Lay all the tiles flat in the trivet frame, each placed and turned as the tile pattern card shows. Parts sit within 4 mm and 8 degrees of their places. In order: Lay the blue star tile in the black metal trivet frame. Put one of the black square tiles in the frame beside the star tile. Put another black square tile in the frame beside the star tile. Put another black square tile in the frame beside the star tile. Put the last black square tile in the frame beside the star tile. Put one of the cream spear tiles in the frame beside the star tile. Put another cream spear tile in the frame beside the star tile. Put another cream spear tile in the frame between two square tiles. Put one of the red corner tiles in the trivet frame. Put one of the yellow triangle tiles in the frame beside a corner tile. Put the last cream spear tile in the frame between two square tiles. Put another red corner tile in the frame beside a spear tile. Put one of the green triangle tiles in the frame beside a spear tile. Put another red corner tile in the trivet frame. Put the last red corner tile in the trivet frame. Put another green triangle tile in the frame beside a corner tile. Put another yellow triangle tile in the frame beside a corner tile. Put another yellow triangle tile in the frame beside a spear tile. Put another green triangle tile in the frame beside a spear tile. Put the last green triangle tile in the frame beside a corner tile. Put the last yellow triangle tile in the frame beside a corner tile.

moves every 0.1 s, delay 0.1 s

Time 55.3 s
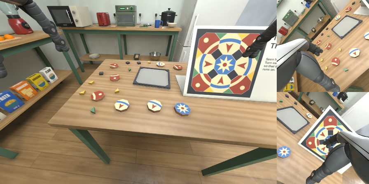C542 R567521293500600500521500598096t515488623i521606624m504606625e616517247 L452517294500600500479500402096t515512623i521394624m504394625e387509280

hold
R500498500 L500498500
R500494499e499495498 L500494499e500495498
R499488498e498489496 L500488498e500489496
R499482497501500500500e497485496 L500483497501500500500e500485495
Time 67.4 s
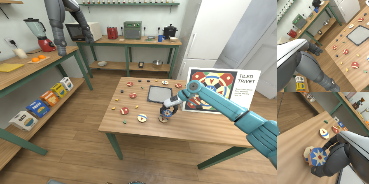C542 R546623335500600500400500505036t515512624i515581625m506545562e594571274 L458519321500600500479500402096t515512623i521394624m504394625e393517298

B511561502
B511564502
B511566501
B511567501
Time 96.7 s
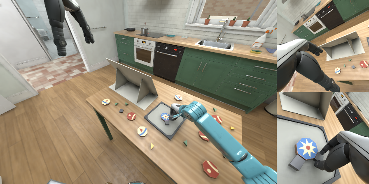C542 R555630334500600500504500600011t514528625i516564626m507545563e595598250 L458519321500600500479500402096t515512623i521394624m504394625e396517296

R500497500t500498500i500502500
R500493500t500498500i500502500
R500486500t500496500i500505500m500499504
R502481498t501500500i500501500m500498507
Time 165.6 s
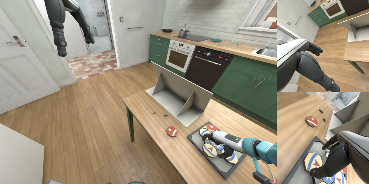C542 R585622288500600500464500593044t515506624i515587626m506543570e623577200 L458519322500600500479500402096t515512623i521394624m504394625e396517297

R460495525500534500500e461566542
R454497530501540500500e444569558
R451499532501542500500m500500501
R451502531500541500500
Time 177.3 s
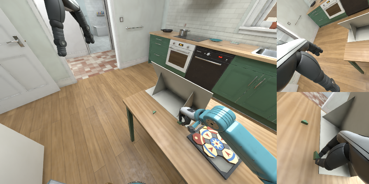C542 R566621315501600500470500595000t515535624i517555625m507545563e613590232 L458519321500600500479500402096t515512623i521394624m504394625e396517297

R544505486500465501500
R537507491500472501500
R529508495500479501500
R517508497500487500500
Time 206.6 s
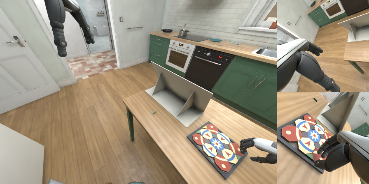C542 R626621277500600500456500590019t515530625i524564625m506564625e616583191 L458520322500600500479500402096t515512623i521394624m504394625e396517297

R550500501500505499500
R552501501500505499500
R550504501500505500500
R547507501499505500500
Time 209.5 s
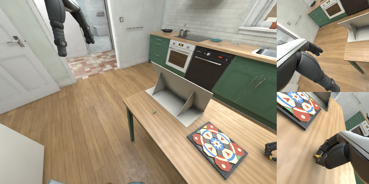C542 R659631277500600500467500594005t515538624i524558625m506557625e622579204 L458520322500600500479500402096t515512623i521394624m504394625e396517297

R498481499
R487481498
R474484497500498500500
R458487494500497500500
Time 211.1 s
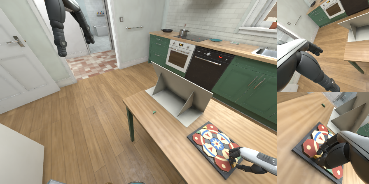C542 R605625270500600500455500589005t515538624i524558625m506557625e606588181 L458520322500600500479500402096t515512623i521394624m504394625e396517297

hold
R500501500t499507498m500497499
R501503500t499506498i499496499
R501505500t499505499
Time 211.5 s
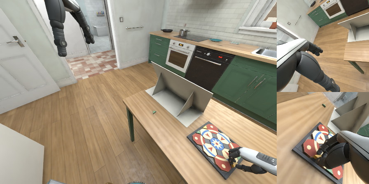C542 R605626270500600500454500589005t515538624i524558625m506557625e606588181 L458520322500600500479500402096t515512623i521394624m504394625e396517297

R500506500i499497499m501498499
Rt500505499
R499502502500499500500
Rt500505498
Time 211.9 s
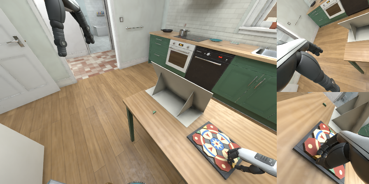C542 R605628270500600500454500589006t514537625i524558625m507557625e606589181 L458520322500600500479500402096t515512623i521394624m504394625e396517297

hold
hold
hold
Rt500504499i500498499m500499499
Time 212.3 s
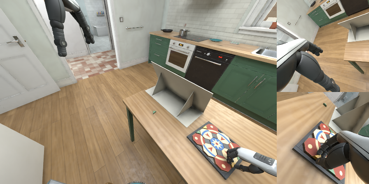C542 R604628270500600500454500589006t514537624i524558625m507557625e606589181 L458520322500600500479500402096t515512623i521394624m504394625e396517297

Rt500501500i500499500m500499500
Rt500499500i500501500m500501500
Rt500499500m500501500
Rt500498500i500502500m500502500
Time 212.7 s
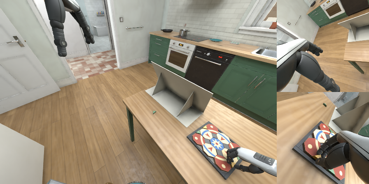C542 R604628270500600500454500589007t515536625i524559625m507558625e606589181 L458520322500600500479500402096t515512623i521394624m504394625e396517297

Rt500498500i500503500m500503500
Rt500495500i500505500m500506500
Rt500493500i500506500m500507500
Rt501494500
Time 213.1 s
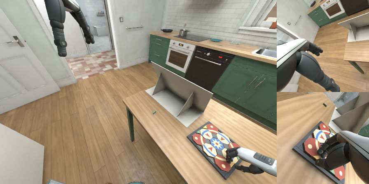C542 R604628270500600500454500589016t514532625i524563625m507563625e606589181 L458520322500600500479500402096t515512623i521394624m504394625e396517297

hold
hold
hold
R500499500
R500497500
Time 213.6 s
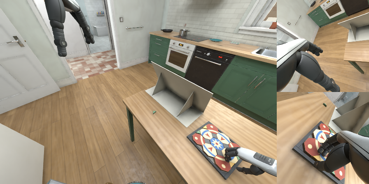C542 R604628270500600500454500589024t515527625i524566625m507567625e606589181 L458520322500600500479500402096t515512623i521394624m504394625e396517297

R500494500
R500490500
R501487499500501500500t500502500i500498500m500498500
R509487495500504500500t500505499i499499500m500498499
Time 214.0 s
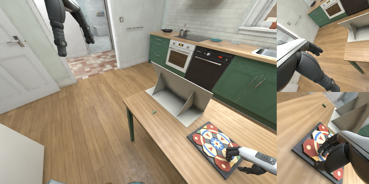C542 R605624270500600500454500589024t515527625i524566625m507566625e607588181 L458520322500600500479500402096t515512623i521394624m504394625e396517297

R520489490500507500500t500502500i500499500m500498500
R533492483500512500500i500499500
R544495478500516500500
R551498474500519500500
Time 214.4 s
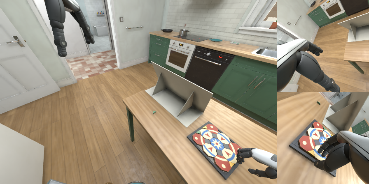C542 R612620266500600500463500593020t515530624i524565625m507564625e606587178 L458520322500600500479500402096t515512623i521394624m504394625e396517296

R554499472499520500500
R556500472499520500500
R557502472500521499500
R557504472500521499500
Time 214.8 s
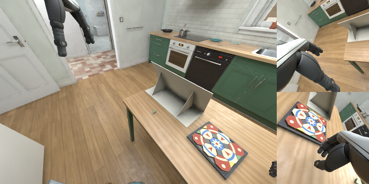C542 R638620253499600500495500600020t515529625i524564625m507564625e601586173 L458520322500600500479500402096t515512623i521394624m504394625e396517297

R556506472499520499500
R554507474499520499500
R551508475500519499500
R541508479500515499500
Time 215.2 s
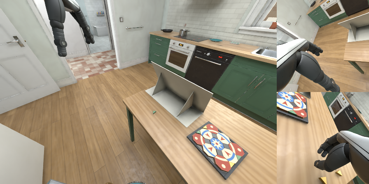C542 R661622241499600500524500597020t515529625i524564625m507564625e603586174 L458520322500600500479500402096t515512623i521394624m504394625e396517297

R530507485499511499500
R519506492499507499500
R510505496500504499500
R504503498
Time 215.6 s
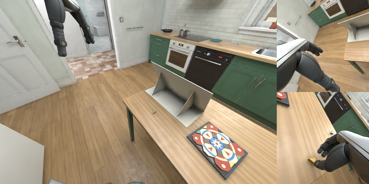C542 R672625235500600500538500593020t515529625i524564625m507564625e605585175 L458520322500600500479500402096t515512623i521394624m504394625e396517297

hold
hold
hold
R496509502
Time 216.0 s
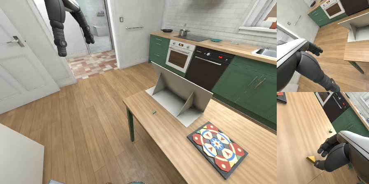C542 R672626234500600500539500592020t515529625i524564625m507564625e605585175 L458520322500600500479500402096t515512623i521394624m504394625e396517297

R493517503500499500500
R495516502
R498510501t500503500i500497500m500497500
R499506500t500505500i500495500m500495500
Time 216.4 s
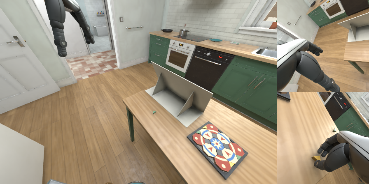C542 R670631235500600500538500593019t515530625i524564625m507564625e603588176 L458520322500600500479500402096t515512623i521394624m504394625e396517297

Rt500505500i500495500m500495500
Rt500505500i500495500m500494500
Rt500505500i500495500m500494500
Rt500501500i500495500m500499500
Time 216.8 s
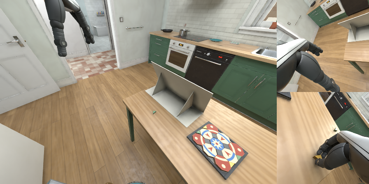C542 R670632235500600500538499593008t515535625i524558626m507557626e603588176 L458520322500600500479500402096t515512623i521394624m504394625e396517297

Rt500502499i500498500m499498499
R501498500t500506498i499498499m499496498
R501494500t501511497i499497499m499494498
R500487499t501509497i499497498m500495498
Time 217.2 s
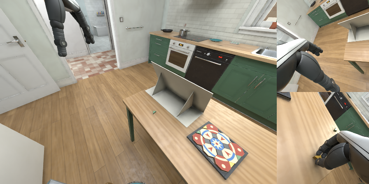C542 R671631235500600500538500593006t515536625i524557626m506556626e603588176 L458520322500600500479500402096t515512623i521394624m504394625e396517297

R498481501m500496498
R491480508500504500500
R482484516499509500500t500508498i499496499
R470487526500513501500
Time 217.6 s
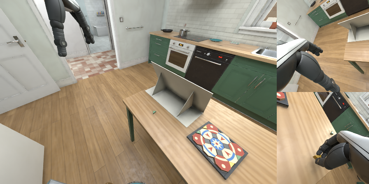C542 R667623238501600500543500590005t516536624i524557625m506556625e602587174 L458520322500600500479500402096t515512623i521394624m504394625e396517297

R460489535500516501500t500509497m500495498
R454491540500518500500t500510497i499495498
R451493541501519500500t500511497
R449495540501517500500
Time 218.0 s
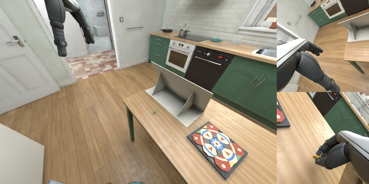C542 R648620255501600500565500576005t516536624i524557625m507556626e599592176 L458520322500600500479500402096t515512623i521394624m504394625e396517297

R447496538501516501500
R446498535500515501500
R445500532500513501500
R443501530500511500500
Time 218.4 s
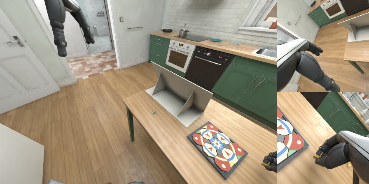C542 R626619270500600500580500561005t516537625i524557625m507556626e599599188 L458520322500600500479500402096t515512623i521394624m504394625e396517297

R442503528500510500500
R441504526500509501500
R442505523500507501500
R452505518500504501500e471521535
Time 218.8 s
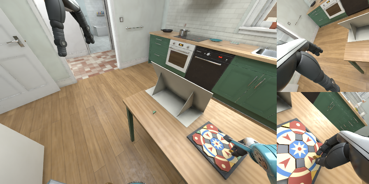C542 R601620282500600500587500549005t516537625i524557625m507556626e595608207 L458520322500600500479500402096t515512623i521394624m504394625e396517297

R464505512500502501500e451525525
R470506510500501501500e444523518
R471506509500501500500t499507498i499496499m500496498e454515514
R471507509500501499500e468508510
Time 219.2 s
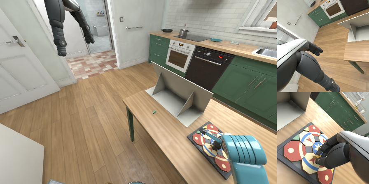C542 R587622287500600500588500547005t515537625i524557625m507556626e575616216 L458519321500600500479500402096t515512623i521394624m504394625e396516296

R474508507500501500500e478504507
R483508505e487502503
R492506502e494500500
R497503501500500500500e498500499
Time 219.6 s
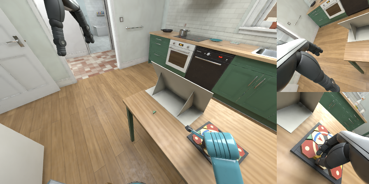C542 R579625289500600500589500546005t515536625i524557625m507556626e569617218 L458519321500600500479500402096t515512623i521394624m504394625e396516296

R499501500e500499500
hold
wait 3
R500502500t500506498i499497499
R500504499500501500500m499497499
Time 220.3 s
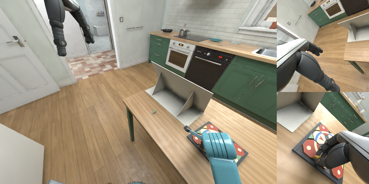C542 R579625289500600500589500546005t515536625i524557625m507556626e568617218 L458519321500600500479500402096t515512623i521394624m504394625e396517297

R500506499t500505498
R500505499t500504499i499498499
R501503501
R502501501
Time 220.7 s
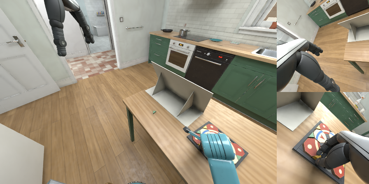C542 R579627289500600500589500545006t515536625i524557625m506556626e568617216 L458519321500600500479500402096t515512623i521394624m504394625e396517297

R502500501m500498499
hold
hold
hold
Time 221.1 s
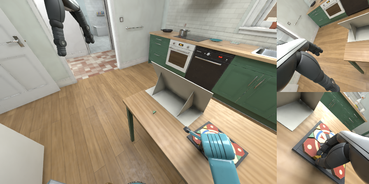C542 R580627289500600500589500545006t515536625i524557625m506556626e568617216 L458519321500600500479500402096t515512623i521394624m504394625e396517297

Rt500502500i500499500m500499500
Rt500499500i500501500m500501500
R500499500t500499500i500501500
Rt500498500i500502500m500502500
Rt500498500i500502500m500503500
